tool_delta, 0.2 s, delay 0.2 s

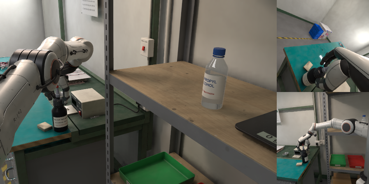R -351 460 1092, -1 99 13, -86 -8 50, 58, tips 21 27 177, 34 106 178, 9 106 178, -14 57 88, -31 56 79. Camera 625, 1 36 93, 100 -3 0

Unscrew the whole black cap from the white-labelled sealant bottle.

R499500498500511532499t500500500i500500500r500500504l501500503
